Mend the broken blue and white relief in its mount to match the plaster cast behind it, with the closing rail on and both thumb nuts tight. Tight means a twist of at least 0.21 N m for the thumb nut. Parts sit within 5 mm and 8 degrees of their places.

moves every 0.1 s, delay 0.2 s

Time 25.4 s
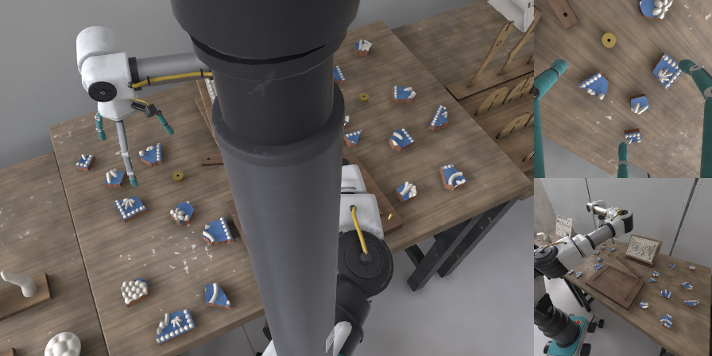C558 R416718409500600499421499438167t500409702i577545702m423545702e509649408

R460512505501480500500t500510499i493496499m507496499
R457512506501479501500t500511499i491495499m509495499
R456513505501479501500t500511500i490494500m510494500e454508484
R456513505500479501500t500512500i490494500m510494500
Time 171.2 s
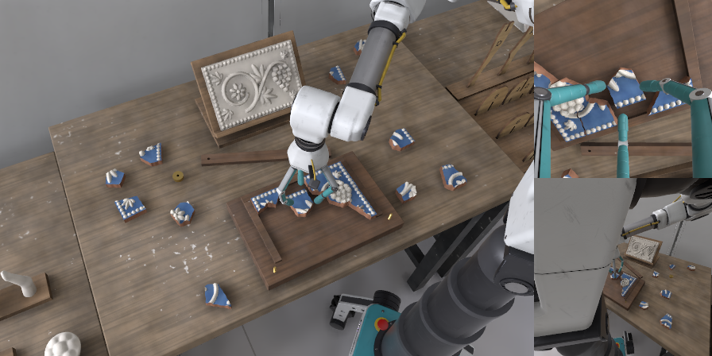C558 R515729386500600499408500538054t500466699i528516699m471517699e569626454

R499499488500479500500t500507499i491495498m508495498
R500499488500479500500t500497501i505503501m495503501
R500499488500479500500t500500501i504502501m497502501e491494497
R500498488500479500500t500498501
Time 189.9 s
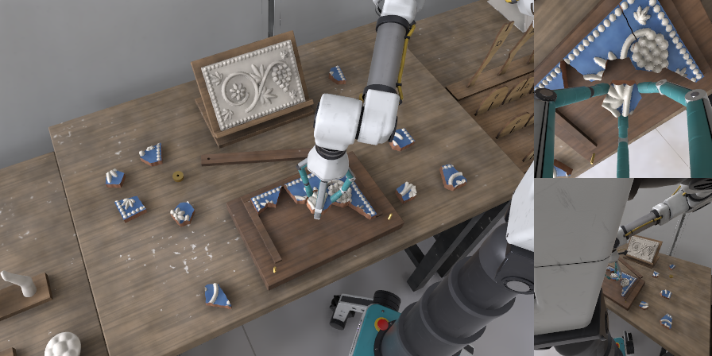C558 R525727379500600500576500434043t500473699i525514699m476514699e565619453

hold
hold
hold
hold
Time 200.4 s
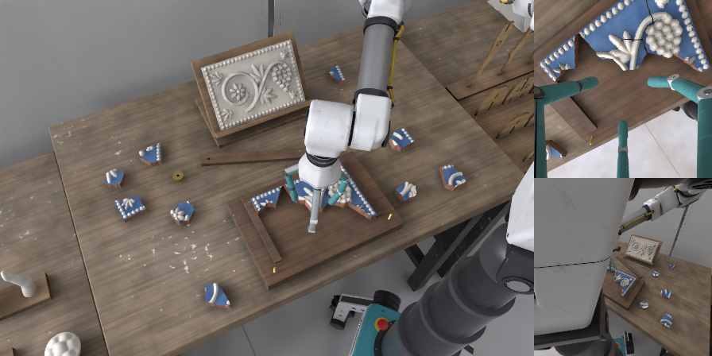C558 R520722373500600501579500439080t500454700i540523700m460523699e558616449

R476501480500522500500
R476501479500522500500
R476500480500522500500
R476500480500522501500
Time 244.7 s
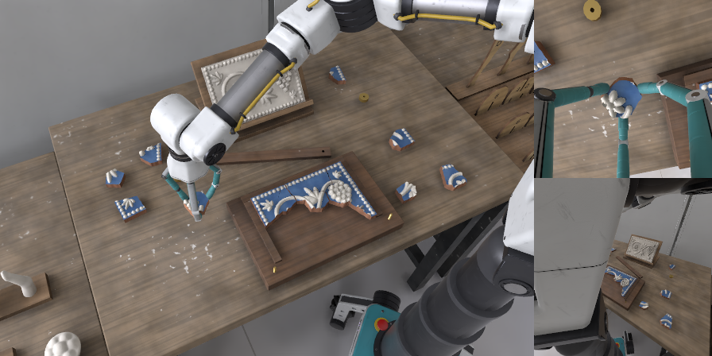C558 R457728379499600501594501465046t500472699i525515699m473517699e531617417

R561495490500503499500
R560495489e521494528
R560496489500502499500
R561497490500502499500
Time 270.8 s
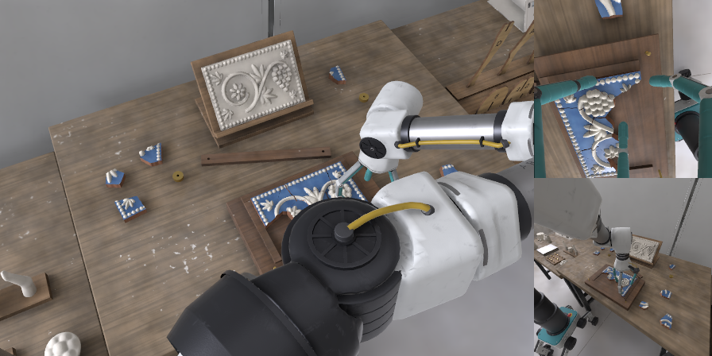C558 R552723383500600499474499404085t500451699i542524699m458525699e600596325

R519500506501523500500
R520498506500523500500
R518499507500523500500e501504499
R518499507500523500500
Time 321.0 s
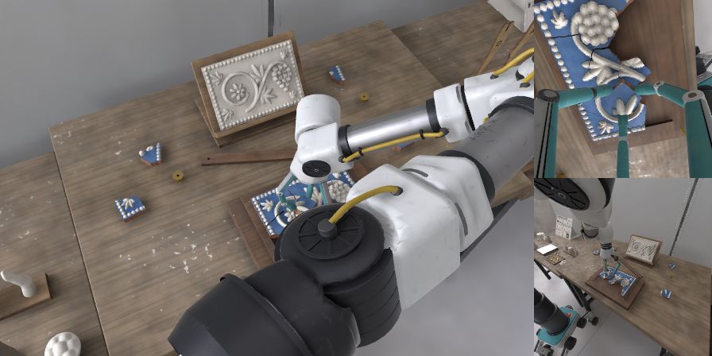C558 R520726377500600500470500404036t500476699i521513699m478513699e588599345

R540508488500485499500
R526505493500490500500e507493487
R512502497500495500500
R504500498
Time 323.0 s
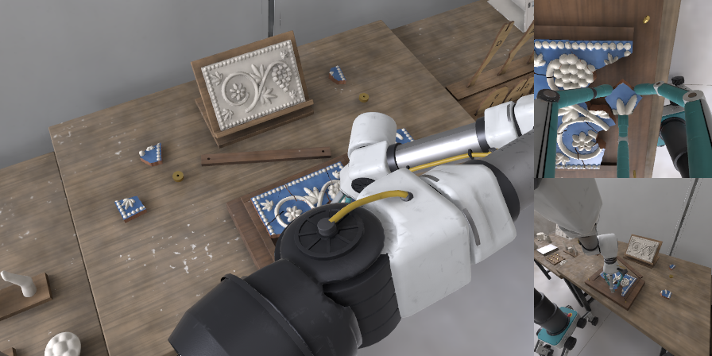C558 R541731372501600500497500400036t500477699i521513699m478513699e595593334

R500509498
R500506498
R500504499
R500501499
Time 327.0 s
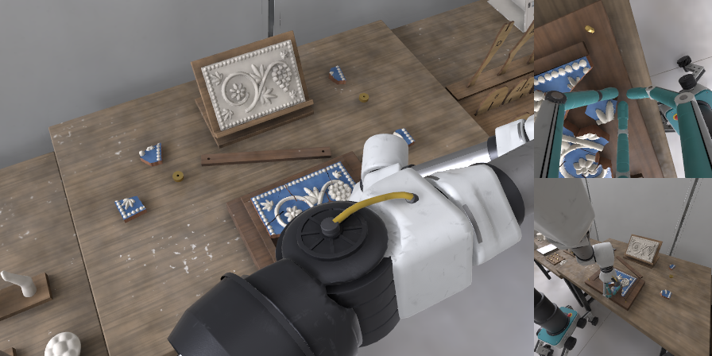C558 R547736364500600500461500408012t500486698i510506698m490505698e597593331

R494499506m499501500
R493498507
R493499508
R492499509
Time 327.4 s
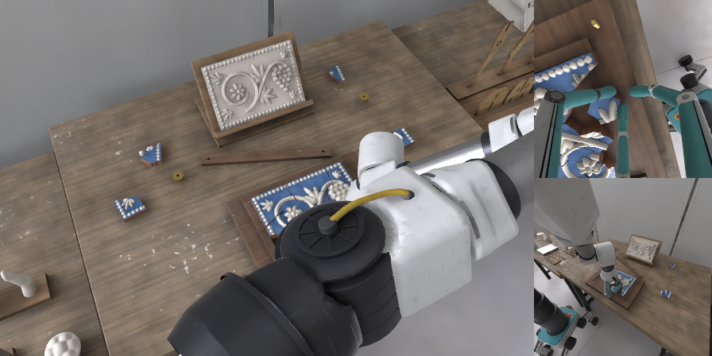C558 R545736366500600500461500408022t500482700i515509700m485509699e595593334

R492499509
R493499508
R493499507
R494499506
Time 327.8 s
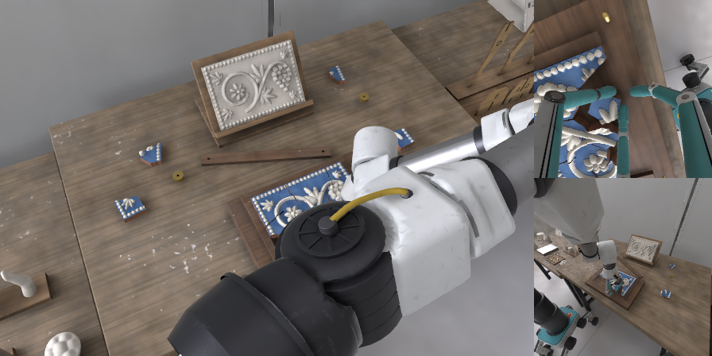C558 R543736369500600500461500408023t500482700i515509700m485509699e594594336

R495498506
R496498505
hold
R498499500
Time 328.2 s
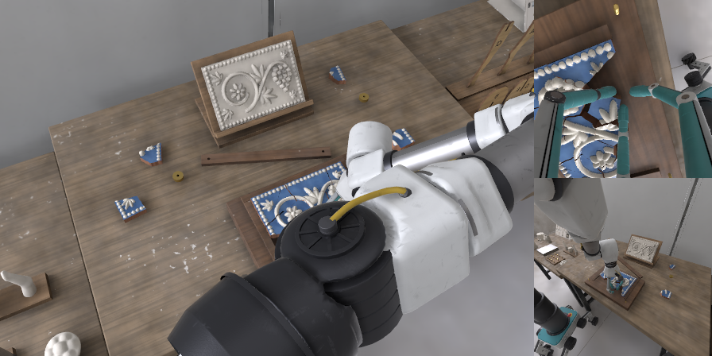C558 R541736372500600500461500408023t500482700i515509700m485509699e593595338

hold
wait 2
R499499499
R498499500
R497499501
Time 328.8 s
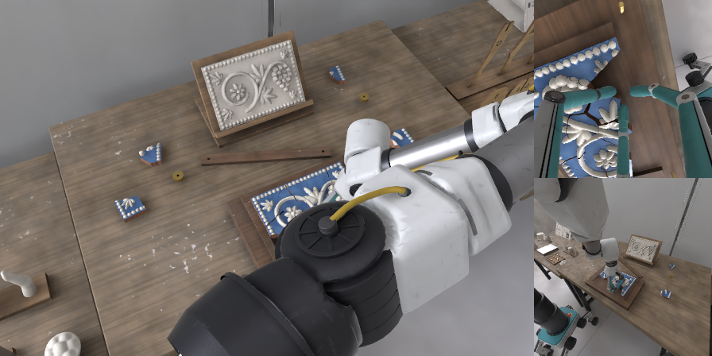C558 R540736373500600500461500408023t500482700i515509700m485509699e592595339

R497499502
hold
R498500501
hold
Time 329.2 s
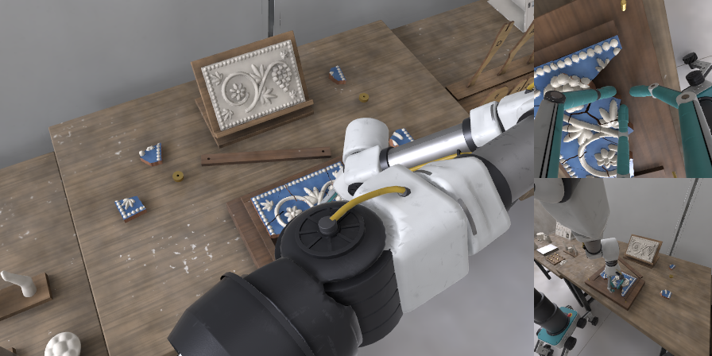C558 R539736373500600500461500408023t500482700i515509700m485509699e592596339

hold
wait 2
R500498498
R501498496
R502495495
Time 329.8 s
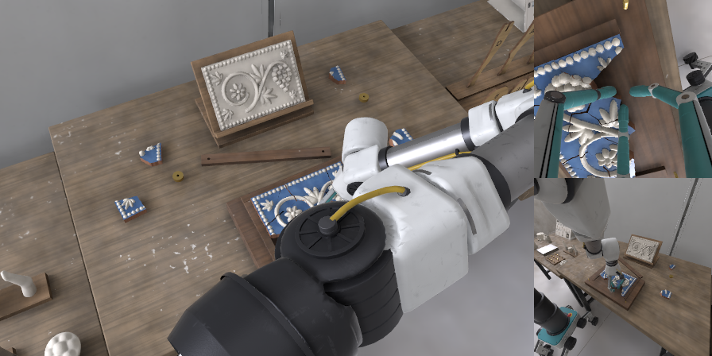C558 R539737374500600500461500408023t500482700i515509700m485509699e592596340

R502491495
R502485497
R501480498t500498500i502501500m498501500
R501475498t500492500i507504500m493504500e509493483
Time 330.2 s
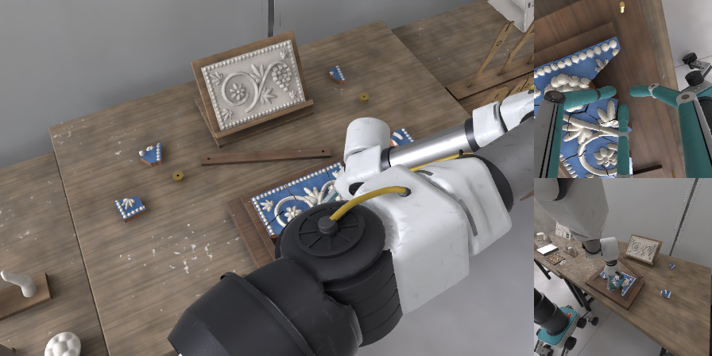C558 R540735373500600500461500408023t500482700i515509700m485509699e593595338

R500473498t500498500i502501500m498501500
R500474498t500495500i505503500m495502500
R499478498t500492500i508504500m492504500
R499486499t500485500i513507500m487507500
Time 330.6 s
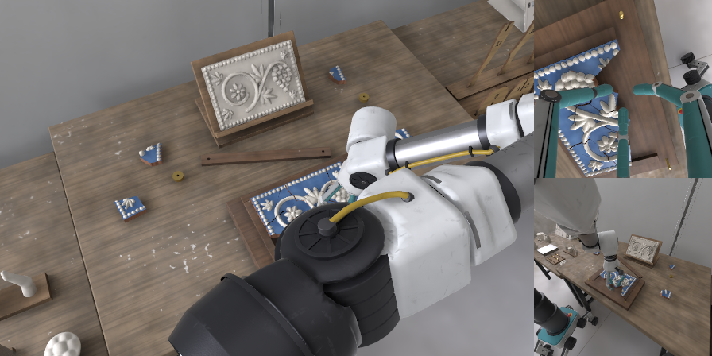C558 R540727373500600500461500408032t500477700i519511700m481512699e596592333

R499493499t500483500i515508500m485509500
Rt500488500i511507500
Rm494504500
R499499499
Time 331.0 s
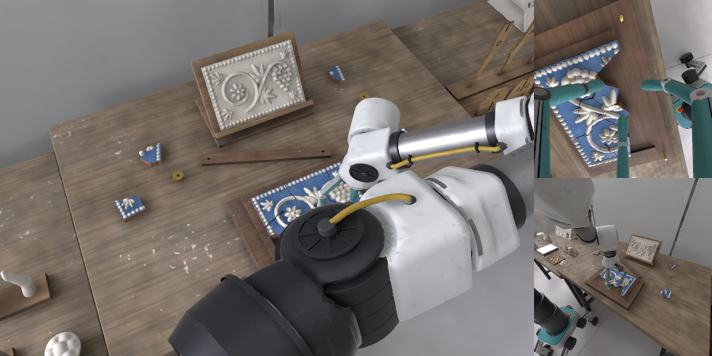C558 R540722373500600500461500408066t500460700i534519700m466520699e597590330

hold
R496499500m499500500
R490499501500499500500
R475499504500496500500
R459499507500493500500
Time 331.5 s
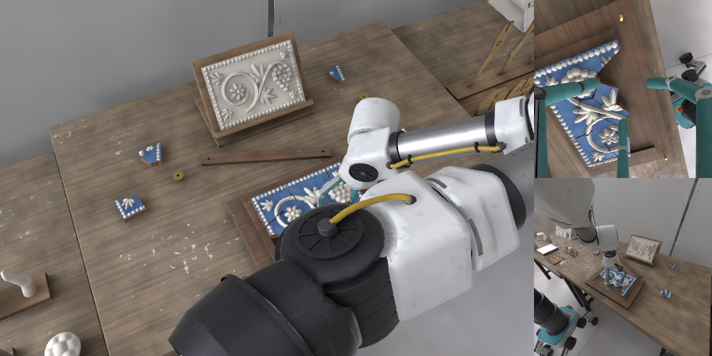C558 R540722373500600500461500408074t500457700i538522700m462522699e597590330

R445499509500490500500
R439500510500489500500t500499500i501500500
R436500510500489500500
R436501509500489500500
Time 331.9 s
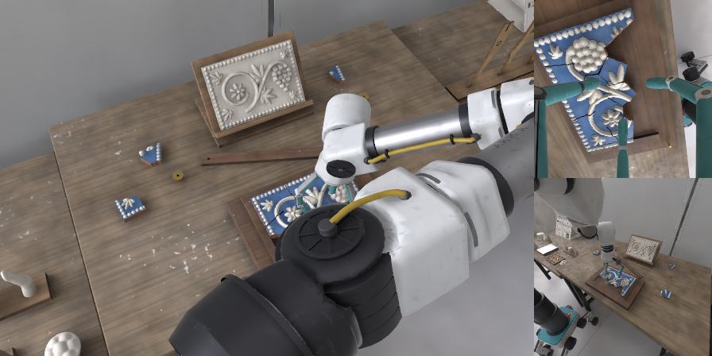C558 R526722375500600500469500405074t500457700i538522700m462522699e593594338

R435500508500489500500
R436499508501489500500
R436499508501489500500e458519537
R437499508501488500500t500499500m499501500
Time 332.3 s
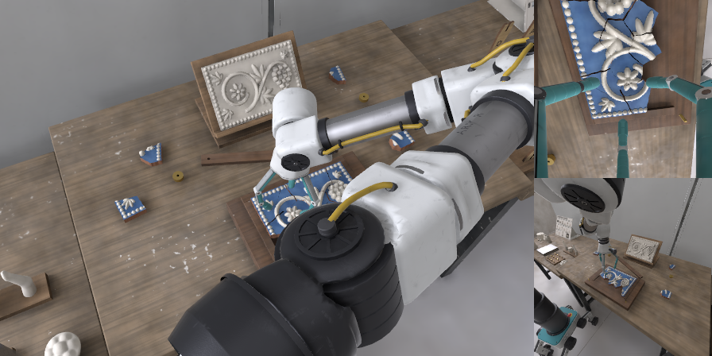C558 R504723378501600499482499402075t500456700i538522700m462522699e581603353

R436500509500488500500
R436501509500488500500e450515532
R436500509500489500500
R437499509501489500500i501501500
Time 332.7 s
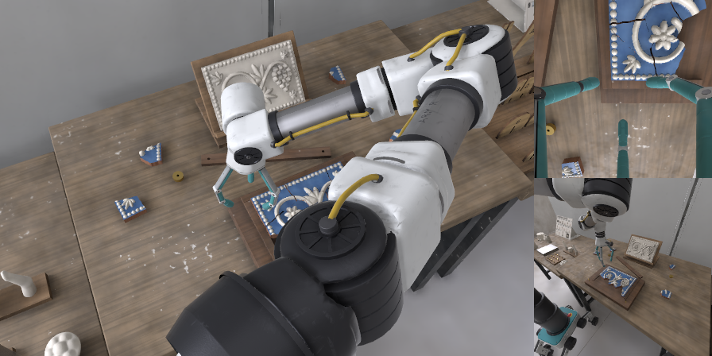C558 R482723382501600500496500400076t500455700i538522700m461522699e565610366

R437498509500489500500m499500500
R437498509500489501500
R437498511500489501500
R440499514501489501500
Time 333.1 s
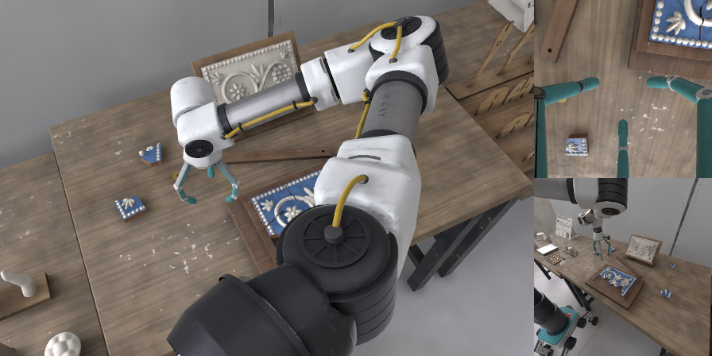C558 R460724385501600500510500400077t500455700i539523700m461522699e546614375

R447501524501488500500
R453502534501488500500
R459502543500488500500e453502504
R461502546501488501500
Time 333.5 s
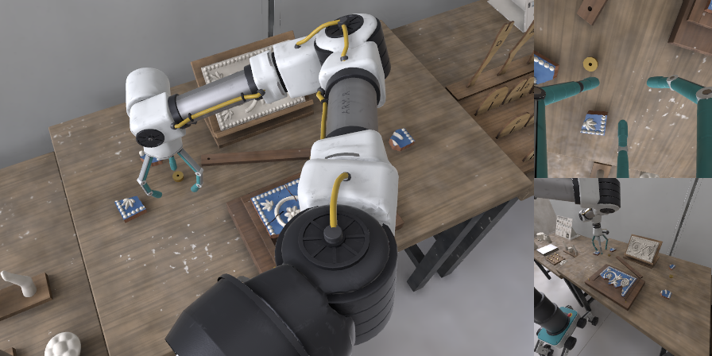C558 R440724391501600500523500403077t500455700i539523700m461522699e526617380

R464503549501488501500
R468507549501488501500
R474511549501490500500
R480515546501492500500
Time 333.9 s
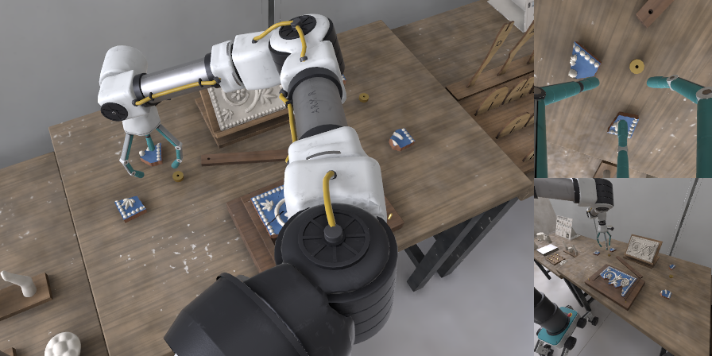C558 R426726408501600500537499407077t500455700i539523700m461522699e509618381

R488512533501494500500
R494508519
R499502508
hold
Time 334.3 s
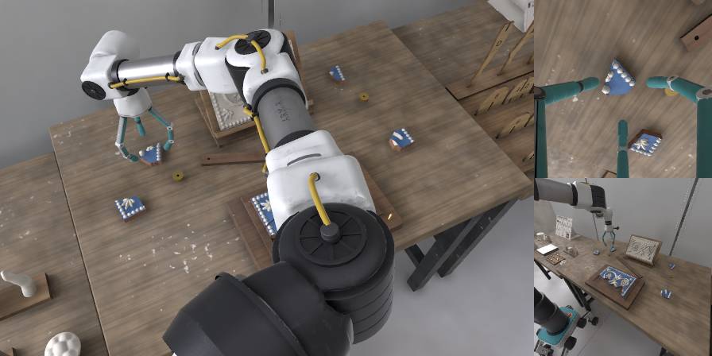C558 R419731422501600499546499411077t500455700i539523700m461522699e493623378

hold
hold
hold
hold
hold
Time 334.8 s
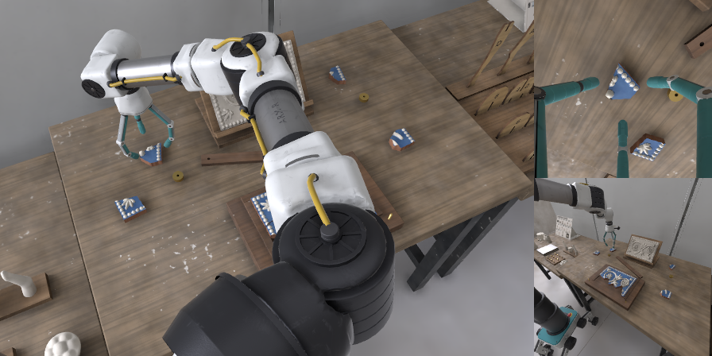C558 R419731424501600500547500411077t500455700i539523700m461522699e491624377

R501498498
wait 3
R500500498m501500500e497499499
R500502498t500503500i498498500m502499500
R500508498i497498500m503499500
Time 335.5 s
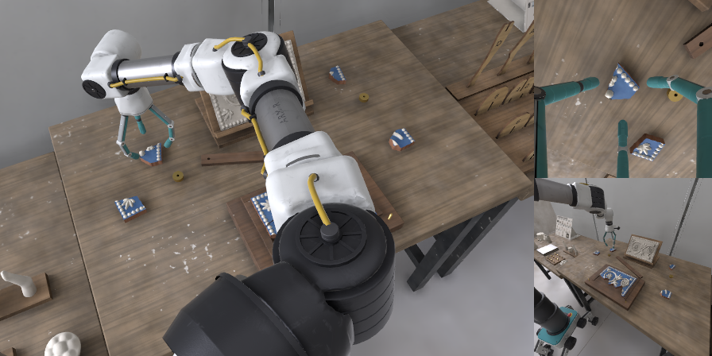C558 R419731424501600500547500411077t500455700i539523700m461522699e492624377

R500514499t500508499i491494499m509495499
R500519498t500503500i497498500m503498500
R500520498t500506499i493496499m506496499
R500519498t500499500i502502500m498501500
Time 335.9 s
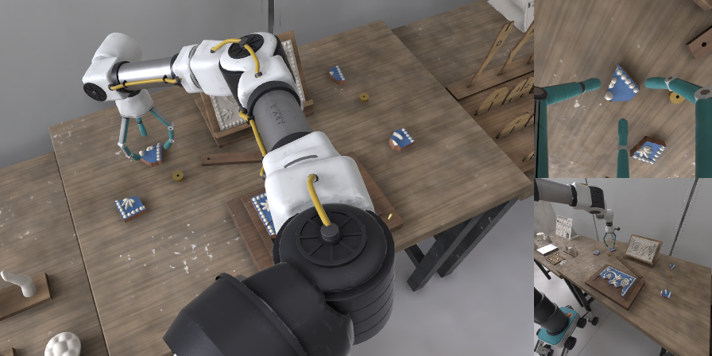C558 R419734424501600500546500411069t500459700i535520700m464521699e490625377

R500517499
R499514498m497502501
R500508498
R500503498
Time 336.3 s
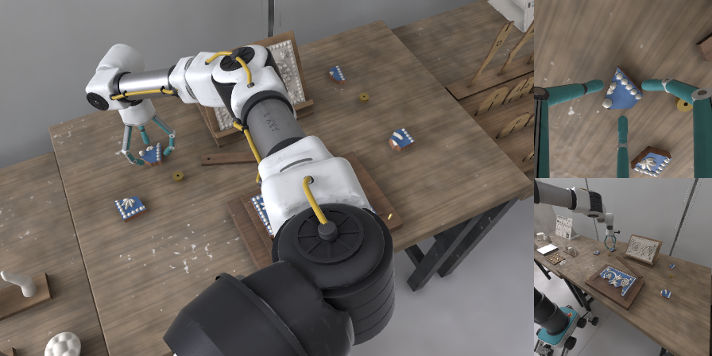C558 R419741424501600500547499412064t500461699i533519699m467519699e487629375

hold
hold
hold
Rt500505500i496498500m504498500
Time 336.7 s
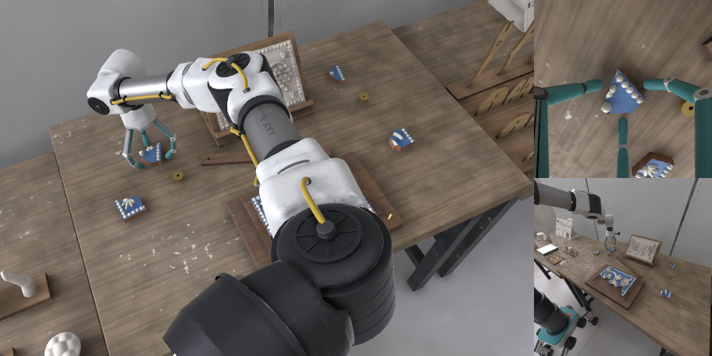C558 R419744424501600500546500411067t500461699i534520699m465520699e486631374

hold
Rt500505500i496497500m504498500
Rt500505500i496497500m504497500
Rt500505500i496497500m504497500
Rt500505500i496498500m504497500
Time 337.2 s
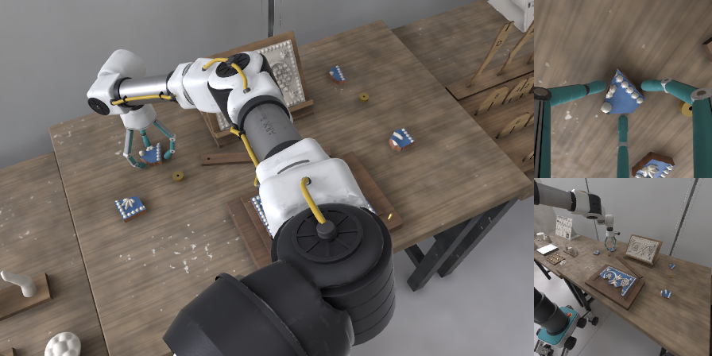C558 R419744424501600500546500411058t500466699i531518699m469518700e486631374

Rt500505500i496498500m505498500
Rt500505500i496498500m505498500
Rt500499500i496498500m505498500
Rt500503499i496498499m505497499
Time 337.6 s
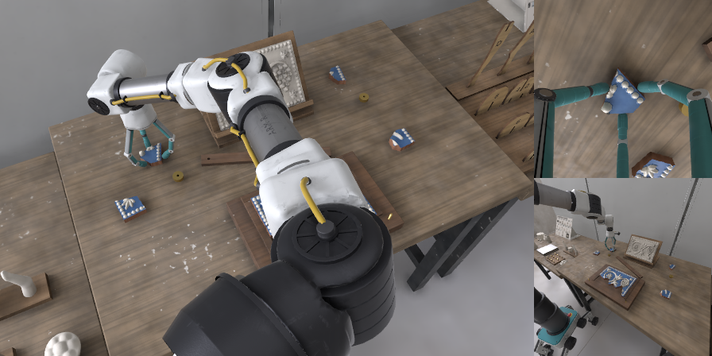C558 R419744424501600500546500411046t500472699i526515699m474515700e486631374

Rt500510497i488493496m512493496
Rt500517495i481489493m519489493
Rt500517495i479488493m521488492
Rm521488493
hold
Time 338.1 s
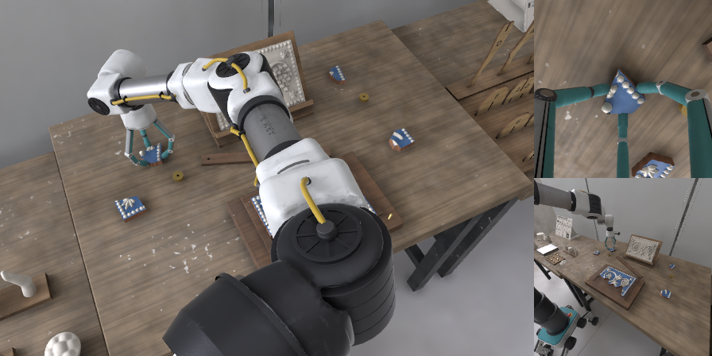C558 R419744424501600500546500411042t500474699i524514699m476514699e486631374

hold
R501493498
R501486497
R503471492501501500500e517482509
R506459485501503500500
R512454475500506500500
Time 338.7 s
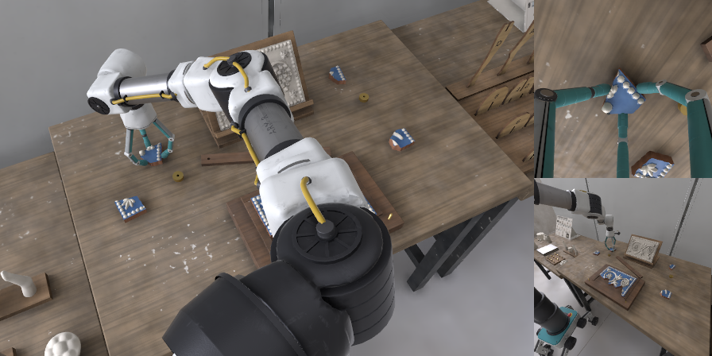C558 R419742424501600500547500412042t500474698i524514699m476514699e487630374

R519460465500509500500
R526474456499512500500
R531485450499515500500e550488505
R534493446499516500500
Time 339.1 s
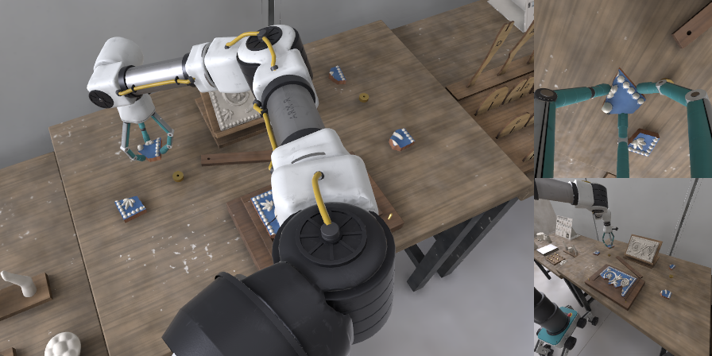C558 R422729417501600501541501409042t500474698i524514699m476514699e500621379

R534495446499516500500
R534495448499516500500
R537496451499516500500
R544498461499515500500
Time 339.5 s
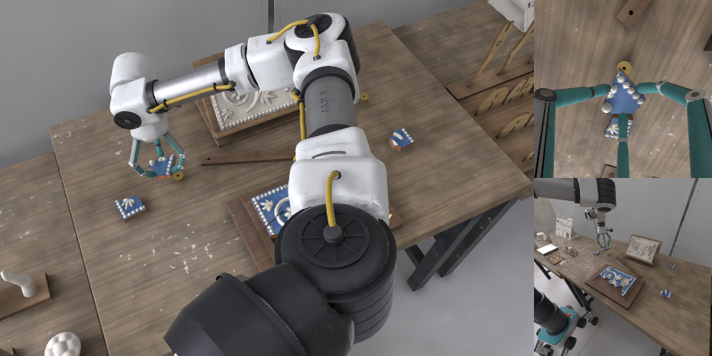C558 R434725400500600501524501403042t500474698i524514699m476514699e517618381

R552499471499514500500e550493490
R558499482499514499500
R561499486499514499500
R562500488500513500500
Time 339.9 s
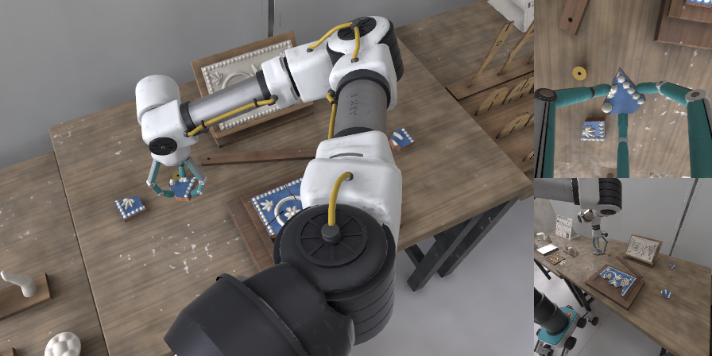C558 R448725386500600501506501400042t500474698i524514699m476514699e533617378

R563500488500513500500
R563499487500513500500
R562498487499513499500
R562498486499513499500
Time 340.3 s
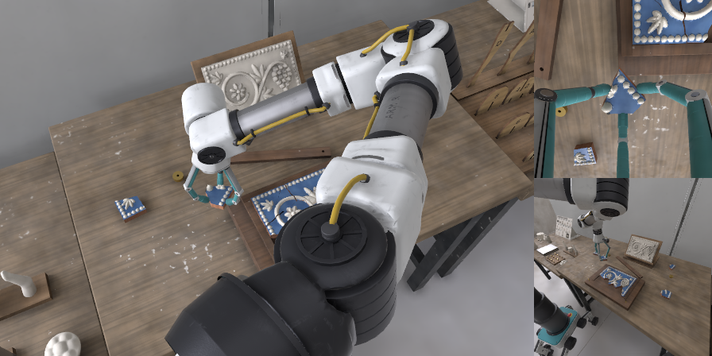C558 R470725382500600500490500401042t500474698i524514699m476514699e553614372

R561498487500514499500
R561498487500514500500
R561497488500513500500
R561497489500513500500
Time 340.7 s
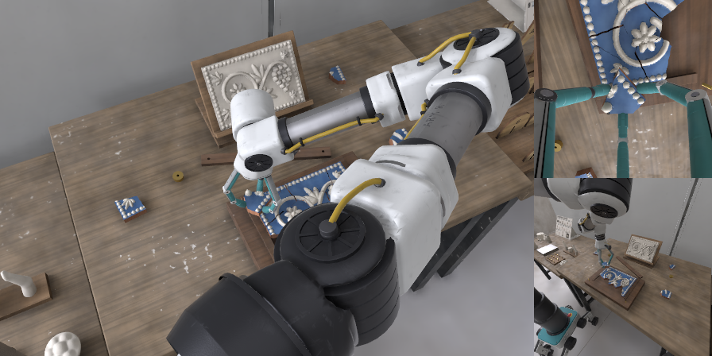C558 R491725379501600500474500403041t500474698i524514699m476514699e570608362

R562498489500513499500
R562498488500514499500t500515497i480487493
R562498486500513499500
R561499486500513500500e528477457
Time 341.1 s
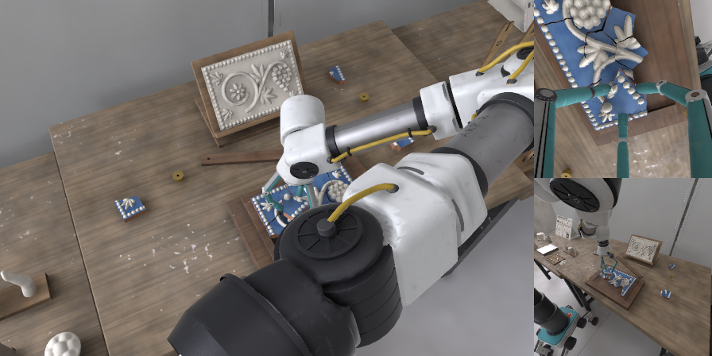C558 R513725375500600500459500409041t500474698i524514699m476514699e585601349

R561501486500514500500
R558505485500515500500
R554508484500516500500
R540508485500513500500e510491478
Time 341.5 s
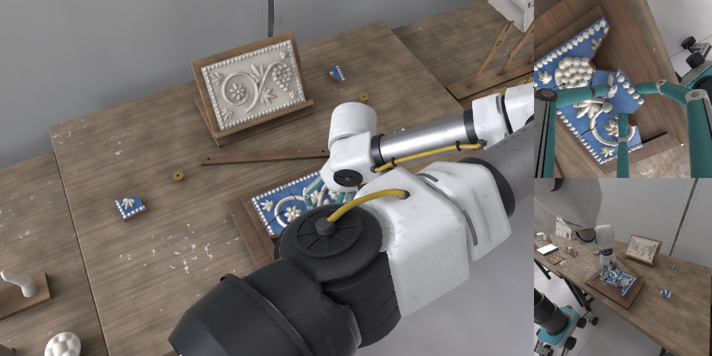C558 R534725371501600500445500417042t500474699i524514699m476514699e595593335

R525506489500509500500
R511503494500505499500
hold
hold
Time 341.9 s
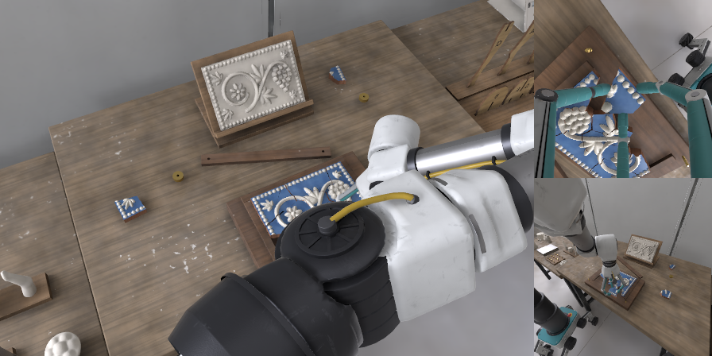C558 R550728367500600499432500427041t500474699i524514699m476514699e599588326

hold
hold
hold
R498499499
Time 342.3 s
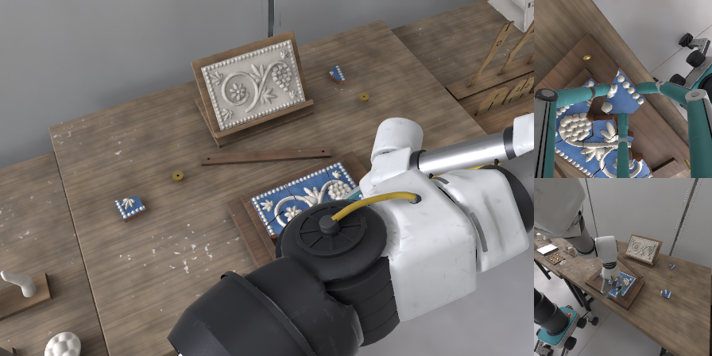C558 R551728366501600499430500428041t500474699i524514699m476514699e599588325

R497500500
hold
hold
hold
hold
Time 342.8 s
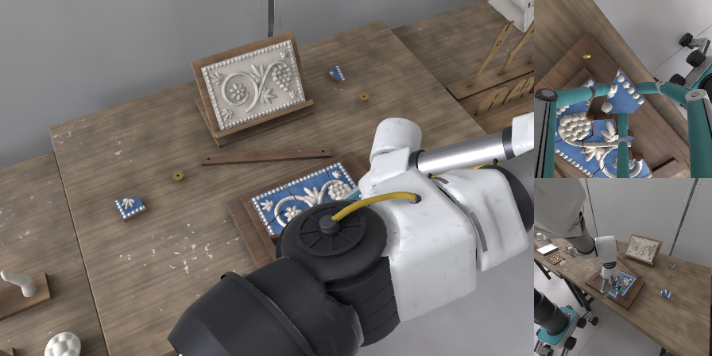C558 R551728367501600499430500428041t500474699i524514699m476514699e599588326

R499505498501500501500
R498511498
R498515498
R499514499500499500500
R499511499
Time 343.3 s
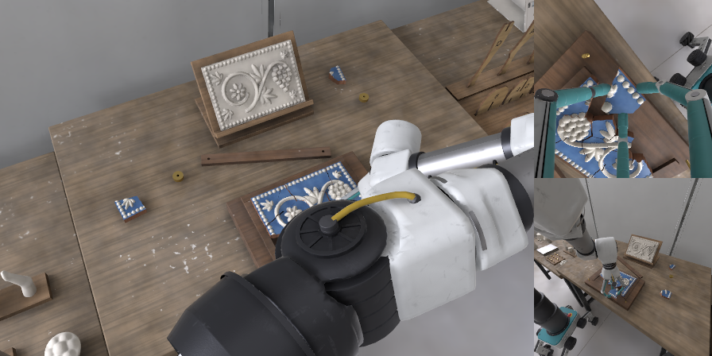C558 R550730366500600500430500428041t500474699i524514699m476514699e599589327

R499509499
R499506499
R499504499
R499502499
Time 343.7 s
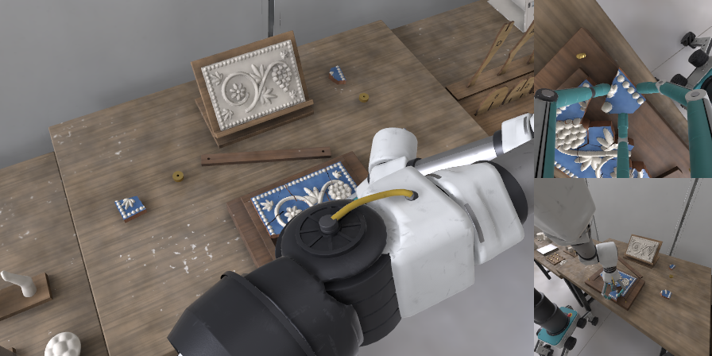C558 R550735366500600500431500427041t500474699i524514699m476514699e597591330

Rt500511497i484491495m516491495
Rt500504499i495497499m505497499
Rt500499500i501500500m499500500
Rt500499500i501501500m499501500
Rt500498500i501501500m499501500
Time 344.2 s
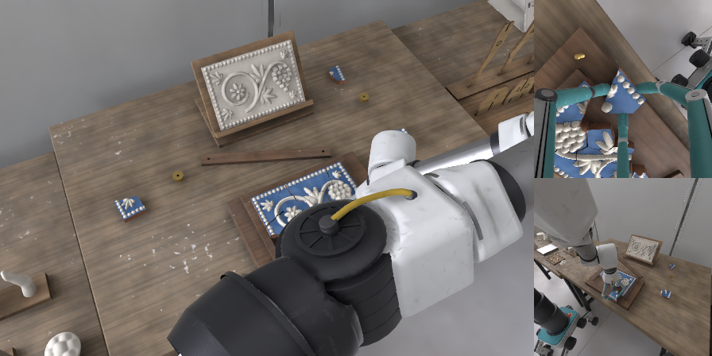C558 R550736367500600500431500428044t500473699i525514699m475514699e597592331

Rt500498500i502501500m498501500
Rt500497500i503501500m498501500
Ri502501500
Rt500497500
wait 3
R499496498
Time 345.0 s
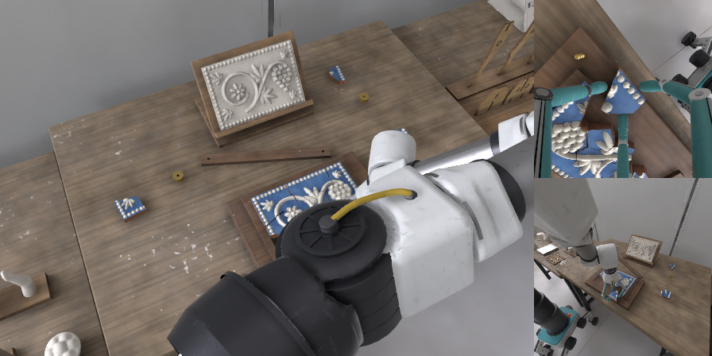C558 R550736367500600500431500428052t500467699i529516699m472516699e597592331

R499491498
R499485498m499501500
R499481498e505495489
R499482499
R499485497t500502500i498499500m502498500
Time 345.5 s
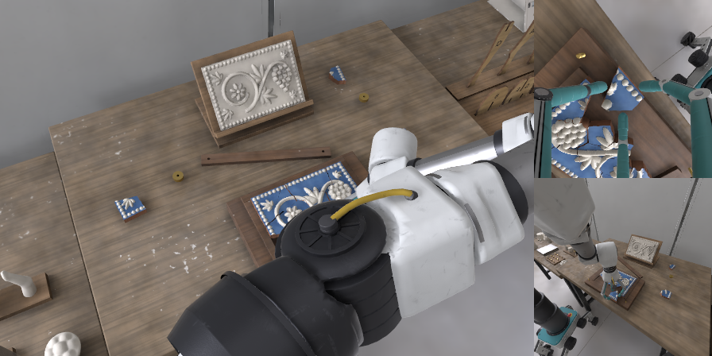C558 R550733366500600500431500427052t500467699i529516699m472516699e597590330

R503492489500495500500t500504500i496498500m504497500
R508496481500490500500t500506500i494497500m506496500
R513499474500486500500t500510500i491495500m510495500
R513500473500486500500t500511500i491495500m509495500
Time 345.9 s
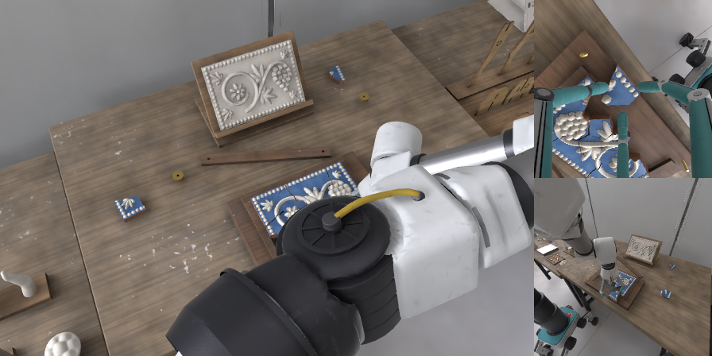C558 R551729365500600500433500426047t500470699i526515699m474515699e599588326

R509505480500489500500t500503499i495497499m505497498e501496493
R504510489t500500501i500500501m501499500
R501515496i501500500
R500514499t500507499i493496498m507496499
